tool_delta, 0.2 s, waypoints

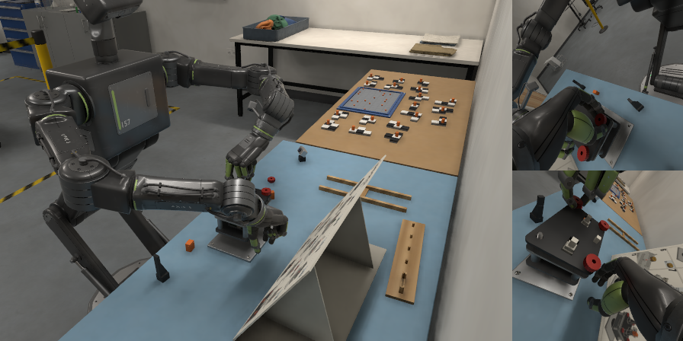R 6 615 722, 0 100 0, 58 0 81, 29, tips 15 25 125, 24 69 126, 6 69 126, -10 40 66, -21 39 60. L -48 539 885, 0 100 0, 86 0 51, 18, tips 16 -29 124, 24 -63 126, 6 -62 125, -10 -43 56, -22 -42 51. Base. Camera 673, -1 50 87, 100 2 0

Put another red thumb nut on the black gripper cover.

R500500500500500500500t500500500i500500500m500500500r500500500l499500500 L500500499500500500503t501502500i500497500m500497500r500500500l500500500 B500500500
